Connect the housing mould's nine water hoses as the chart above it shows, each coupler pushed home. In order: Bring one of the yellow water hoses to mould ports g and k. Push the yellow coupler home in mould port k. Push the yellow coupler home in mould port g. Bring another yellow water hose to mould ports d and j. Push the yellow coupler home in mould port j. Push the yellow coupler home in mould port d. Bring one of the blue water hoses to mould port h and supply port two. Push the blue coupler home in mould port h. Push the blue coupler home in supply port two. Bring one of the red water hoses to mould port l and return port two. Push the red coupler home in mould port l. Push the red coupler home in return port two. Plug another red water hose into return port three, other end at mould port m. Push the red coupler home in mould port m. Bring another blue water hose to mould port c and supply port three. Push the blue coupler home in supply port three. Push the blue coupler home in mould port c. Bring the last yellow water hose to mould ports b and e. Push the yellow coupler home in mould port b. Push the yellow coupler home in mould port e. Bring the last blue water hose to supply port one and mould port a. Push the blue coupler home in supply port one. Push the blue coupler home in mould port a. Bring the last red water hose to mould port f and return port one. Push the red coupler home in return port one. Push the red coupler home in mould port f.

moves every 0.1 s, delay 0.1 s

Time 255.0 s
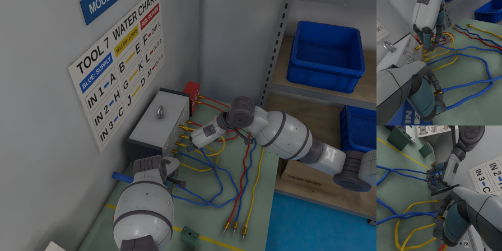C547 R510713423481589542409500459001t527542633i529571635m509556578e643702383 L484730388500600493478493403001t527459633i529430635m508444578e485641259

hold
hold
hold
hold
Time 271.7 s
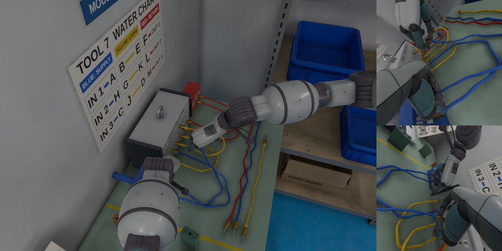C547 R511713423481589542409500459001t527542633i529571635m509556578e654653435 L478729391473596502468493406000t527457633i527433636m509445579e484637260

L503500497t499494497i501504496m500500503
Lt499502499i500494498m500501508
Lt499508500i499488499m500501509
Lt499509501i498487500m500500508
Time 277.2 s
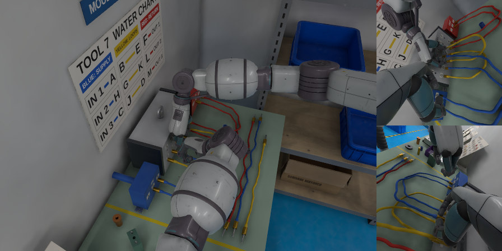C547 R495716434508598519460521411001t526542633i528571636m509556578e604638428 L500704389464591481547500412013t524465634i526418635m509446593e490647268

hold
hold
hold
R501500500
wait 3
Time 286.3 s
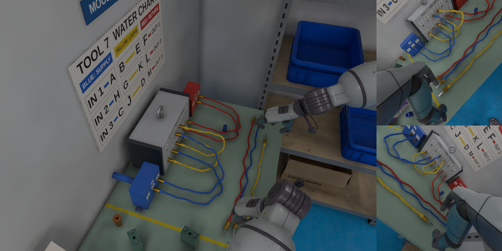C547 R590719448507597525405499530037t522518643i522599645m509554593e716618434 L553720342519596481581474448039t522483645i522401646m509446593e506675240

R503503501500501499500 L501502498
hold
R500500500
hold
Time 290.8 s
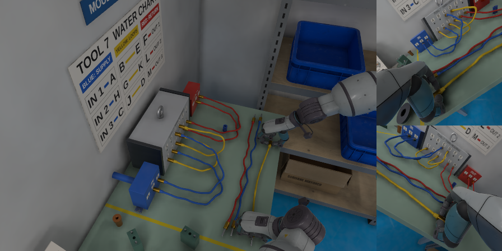C547 R590740445500600500405500532002t524540633i527570634m509553588e713626433 L555740344500600500593500463003t524461633i527429635m509446590e517685237

Rm500500496 L499499500t501493497i501507497m500500496
Rm500500496 Lt501493498m500500496e497498502
R501499500m500500496 Lm500500496
R500498500 L500498500m500500496
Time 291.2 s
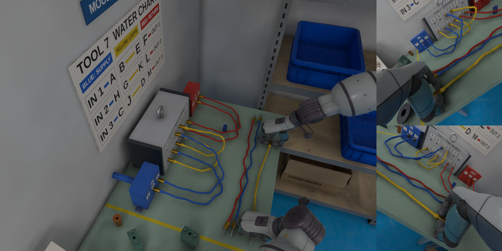C547 R590740445500600500405500532001t524540633i527571634m509554583e713626433 L555740344500600500593500463002t524460632i527429634m509446586e516685237

R500495501m500501497 L500496501m500500496
R499493500 L500492501
R500490500 L500489501m500499497
R500488499m500501498 L500487500
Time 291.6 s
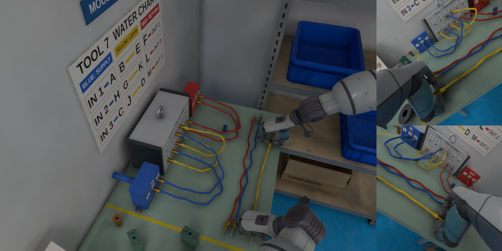C547 R590738445500600500405500532002t524540633i527571635m509555580e713625433 L555738345500600500593500463002t524460633i527429635m509446582e516685238

R500488498 L501488500
R500493498 L501492500m500499498
hold
hold
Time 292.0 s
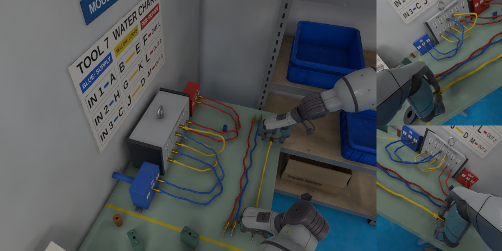C547 R590734445500600500405500532002t524540633i527571635m509555578e714623433 L555734345500600500593500462003t524460633i527429635m509445579e516684238

hold
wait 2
R500492499501500500500 L501493500498502498500e495495504
R500484499t503511496i502490495m500500501 L501486501496504496500t502489496i502510495m500500501e491491506
R499477498502500499500t503514495i503487494 L500478503495506495500t502487495i502513494
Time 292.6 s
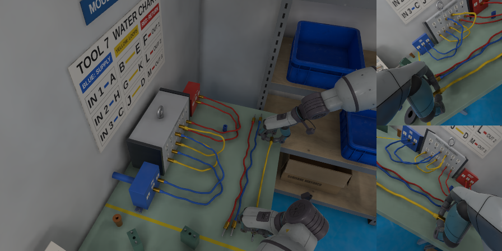C547 R590733445500600501405500532002t524540632i527571635m509555578e715622433 L555732345502600498592498461003t524460633i527429635m509444579e515684239

R499478496502500499500t503514494 L501476503494508493500t503486494i503514493
R498477495502500499500t503514494i502486493 L502474504493509493500m500500499
R498476498502500499500m500500499 L501473505493509493500t503486494
R495474499502499499500 L498473508494509494500e486486516
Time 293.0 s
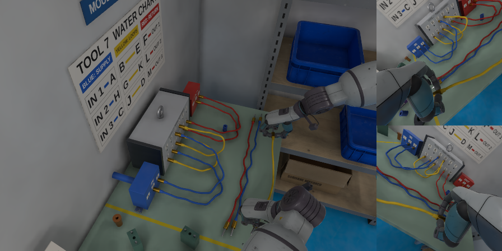C547 R590723444501600504405500532001t524541633i529570635m509555579e717618433 L556723345510599489587486452001t523459632i530431635m509444579e511680242

R493473499502498499500 L494473511495510495500
R488472501503496499500 L489473517496512497500
R484473502504494499500 L486474523497514500500
R480476503505492499500 L482477530500516503500
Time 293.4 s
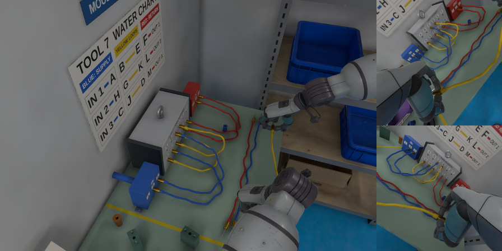C547 R586712444502600508404500528001t524541633i528570635m509555578e717614434 L553712350512597481577478440001t523459632i530431635m509445578e505674248

R477479504505491499500 L479481534502517505500e483476519
R475480505504490499500 L478483535503518507500e483475516
R474481505504490499500 L478482534504518508500e484476514
R474480505505490500500 L479482535505518507500t505486495e486478512
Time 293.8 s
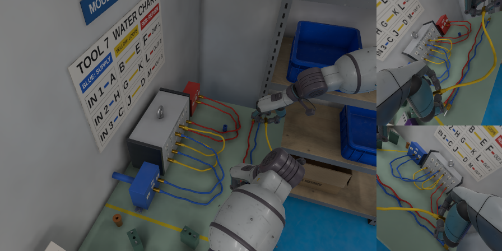C547 R577703446502599515401500515001t524541633i528570635m509555578e713617436 L544704364500598481562485423001t523459632i530431635m509445578e498665257

R474480504505489500500 L479483536505517507500e487478511
R472480505505489500500e480506508 L477485537505517507500e489478509
R470483506505490500500 L476487537505518507500e490479506
R465490507506490500500 L474492537504519505500e490482505
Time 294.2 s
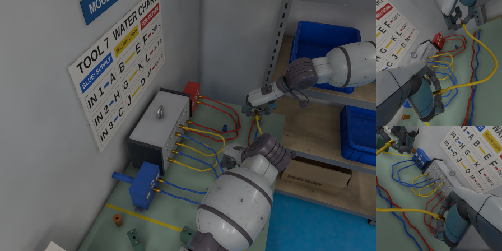C547 R566695448499598522400499500001t524541633i528570635m509555578e705620438 L535697379485598488542495409001t523459633i530430635m509445578e493655263

R460494509507489500500 L472495539504519504500e491483506
R453498511507489501500 L470498542503518503500e493484509
R450499514507489501500 L470500545503518502500e495484512
R451504512507489501500 L470503546503519500500t506486494e496485514
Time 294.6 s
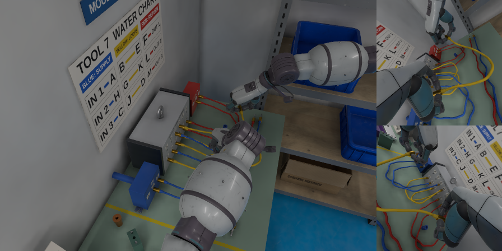C547 R546693453494595531401500483001t524541633i528570635m509555578e687629442 L522695397477597497514500401001t523459633i530430635m509445578e489646268

R455507509507489502500 L469506545502519498500
R461508507506489502500 L466510540502519496500
R467509506505490502500 L465514534502518493500
R477513502503491501500 L466522526502516489500
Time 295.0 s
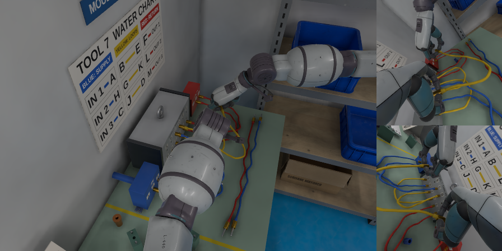C547 R531695456488592537405500470001t524541633i528570635m509555578e675633443 L511698413480598503490501400001t524459633i530430635m509445578e488641274

R485514499502492501500t504514494 L468526521501513487500
R491512499501494501500 L473528515501509486500
R493511500500497500500 L479526511500506487500
R494510501 L485522506500503490500
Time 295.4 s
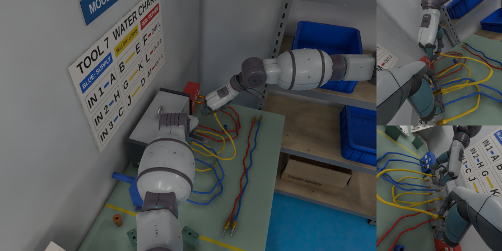C547 R524701456484591538408500460001t524541633i528570635m509555578e668637443 L499708421498600505474505403001t524459633i530430635m509445578e490642280

R494507501500499500500 L489517504500501493500
R497504500 L494511501501500496500
hold
L500500499500500500500
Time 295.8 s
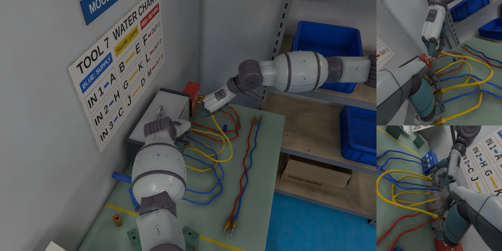C547 R522704456484591537409500459001t524541633i528570635m509555578e666638442 L496714422507600506473508404001t524459633i530430635m509445578e494647284

R500500500
hold
Lt506486494i500514492
Rt505514494
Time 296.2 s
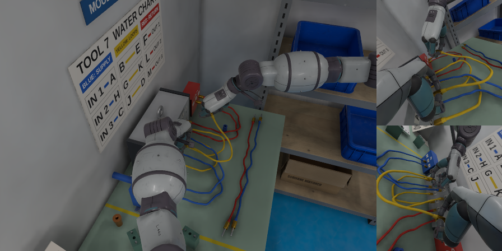C547 R522704456484591537409500459001t524541633i528570635m509555578e666638442 L496714422507600505473507404001t524459633i530430635m509445578e494647284

L500499500
Li502512494
hold
hold
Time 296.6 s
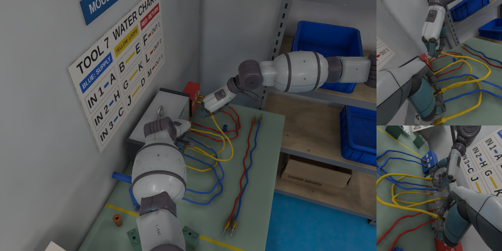C547 R522703456483591538409500459001t525541633i528570635m509555578e666638442 L496714422507600505473507404002t527460633i527430635m509445578e494647284

hold
hold
Lt501487494i503513492
hold
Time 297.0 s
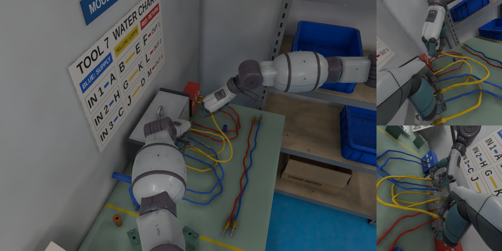C547 R522704456484591537409500459001t525541633i528570635m509555578e666638442 L496714422507600505473507404001t528458633i527430635m509445578e494647284

hold
hold
hold
hold
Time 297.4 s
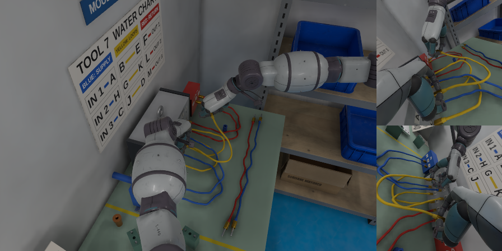C547 R522704456484591537409500459001t526541633i528569635m509555578e666638442 L496714422507600505473507404001t528459633i529430635m509445578e494647284

hold
hold
hold
hold
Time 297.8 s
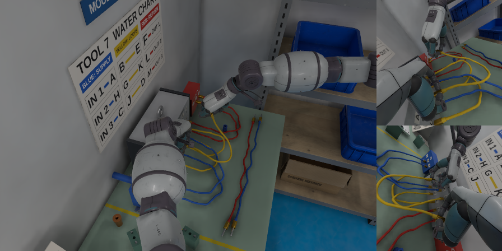C547 R522704456484591537409500459001t526541633i528569635m509555578e666638442 L496714422507600505473507404001t528459633i529430635m509445578e494647284

hold
Lt500487494i501514491
hold
hold
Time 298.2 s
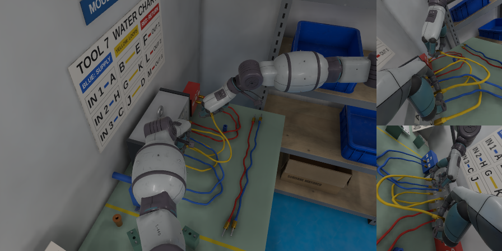C547 R522704456484591537409500459001t526541633i528570635m509555578e666638442 L496714422507600505473507404001t527459633i527430635m509445578e494647284

hold
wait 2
Rt502513495i502486492
hold
hold
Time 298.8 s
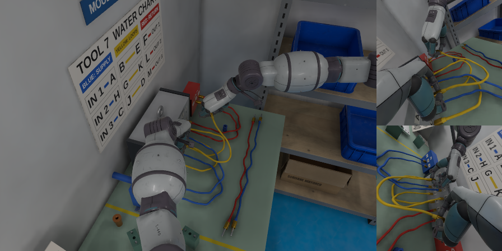C547 R522704456484591537409500459001t526541633i527569635m509555578e666638442 L496714422507600505473507404001t527459633i527430635m509445578e494647284

hold
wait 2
L500501501502502499500
L499502501504503498500
L499503500505504498500
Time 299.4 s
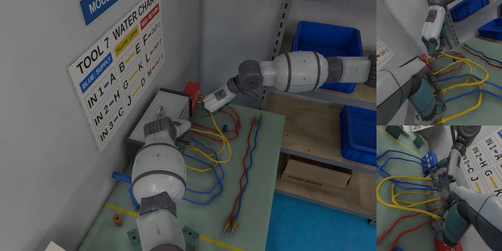C547 R522703456483591538409500459001t526541633i527569635m509555578e666638442 L496714422507600506472508404001t527459633i527430635m509445578e494647284

L498503499506505498500t500487495e503508495
L498502500507505497500
L498503500506505497500
L500505500506505497500
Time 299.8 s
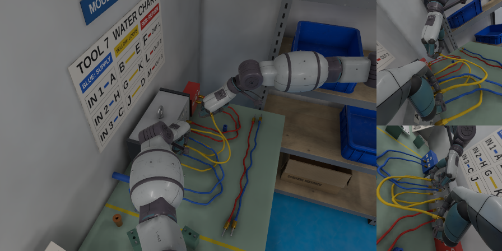C547 R522703457483591538409500459001t526541633i527569635m509555578e666638442 L495715423511598514466517407001t527459633i527430635m509445578e496651282

L500503500506505498500
L500503500505504498500
L499502500504504498500
hold
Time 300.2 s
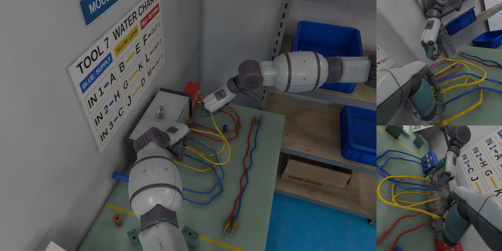C547 R522704456484591537409500459001t526541633i527569635m509555578e666638442 L495716423515597521460525412001t527459633i527430635m509445578e498655282

L500502500501501499500
hold
hold
hold
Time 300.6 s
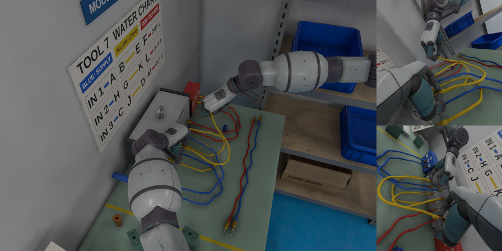C547 R522704456484591538409500459001t526541633i527569635m509555578e666638442 L495717423517596522459527413001t527459633i527430635m509445578e499657282

Lt499488495
hold
L500501500
hold
Rt501513495i503486490
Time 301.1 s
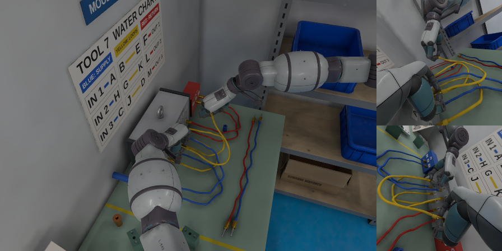C547 R522704456484591537409500459001t526541633i527569635m509555578e666638442 L495717423517596522459527413001t526459633i527430635m509445578e499657282

hold
hold
hold
hold
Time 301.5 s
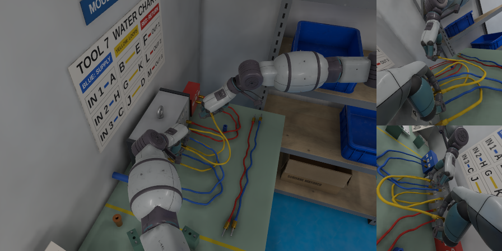C547 R522704456484591537409500459001t526541633i529569635m509555578e666638442 L495717423517596522459527413001t526459633i527430635m509445578e499657282

hold
hold
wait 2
L498498499
L496496498
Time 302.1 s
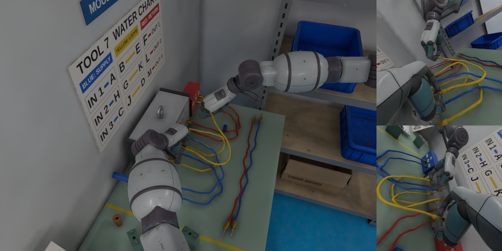C547 R522704456484591537409500459001t526541633i529569635m509555578e666638442 L495717423517596522459527413001t526459633i527430635m509445578e499657282

L495496499500500501500
L497498500
L497499501
L496500501t499488495i503515490
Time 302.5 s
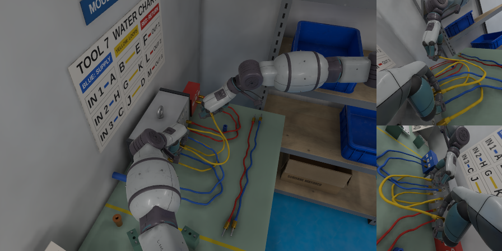C547 R522703456484591538409500459001t526541633i529569635m509555578e666638442 L494716422516596522458527413001t526459633i527430635m509445578e499656282

L495499501
L496500501
hold
hold
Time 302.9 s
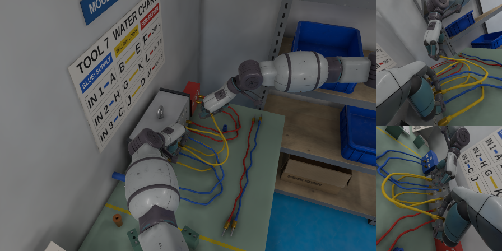C547 R522704456484591537409500459001t526541633i529569635m509555578e666638442 L492716423516596522458527413001t526459634i531431635m509445578e499656283

hold
hold
hold
hold
hold
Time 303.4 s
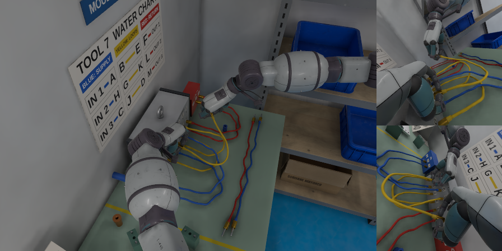C547 R522703456483591538409500459001t526541633i529569635m509555578e666638442 L492716423516596522459527413001t526459634i531431635m509445578e499656283

hold
L503500499
L507500498
L506501498
L503501499
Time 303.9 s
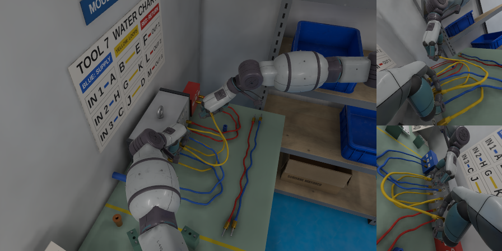C547 R522704457484591537409500459001t526541633i529569635m509555578e666638442 L494716422516596522459527413001t525459634i531431635m509445578e499656282

hold
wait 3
Lt502487494
L500500500500499500500
L500500500499497500500e496495498
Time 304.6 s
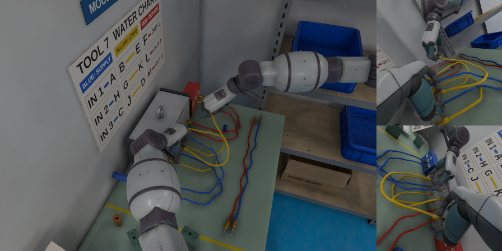C547 R522704456484591537409500459001t526541633i529569635m509555578e666638442 L494716422516596522458527413001t525459634i531431635m509445578e499656281

L499500501498496501500
L498500501497496501500
L500502500497496501500
L501502500497495501500
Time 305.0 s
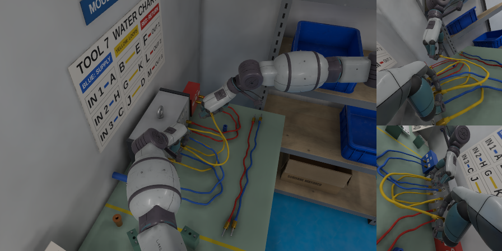C547 R522703456483591538409500459001t526541633i529569635m509555578e666638442 L494716422514597521462525411001t525459634i531431635m509445578e497654281

L500500501497495501500
L500500501497496501500
L500501500498497501500
hold
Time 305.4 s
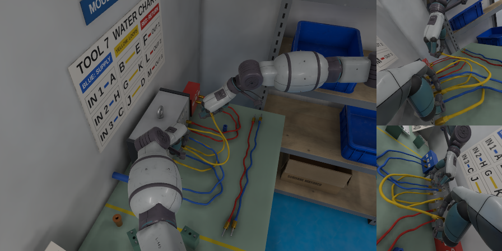C547 R522703456483591538409500459001t526541633i529569635m509555578e666638442 L494717422511598517468520407001t525459634i531431635m509445578e496652281

hold
hold
hold
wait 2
L501500501
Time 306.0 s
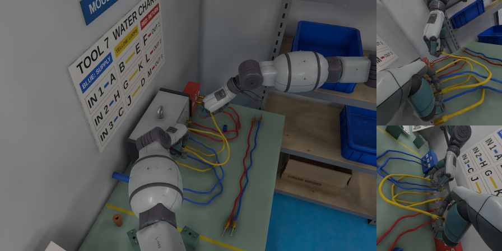C547 R522704456484591537409500459001t526541633i529569635m509555578e666638442 L494717422511598517469519407001t525459634i531431635m509445578e496652281

L501499502499500500500
hold
L499499501t503486494
L497500501
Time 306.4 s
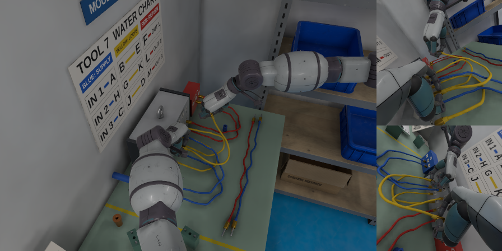C547 R522703456484591538409500459001t526541633i529569635m509555578e666638442 L494717423511598516469519407001t525459634i531431635m509445578e496652281

L496499502
L495498502
L495498502
hold
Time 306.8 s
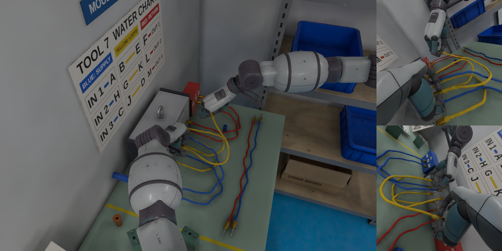C547 R522703456484591538409500459001t526541633i529569635m509555578e666638442 L492716423511598516469519407001t526459634i531431635m509445578e496652282

hold
hold
hold
hold
Rt502513495
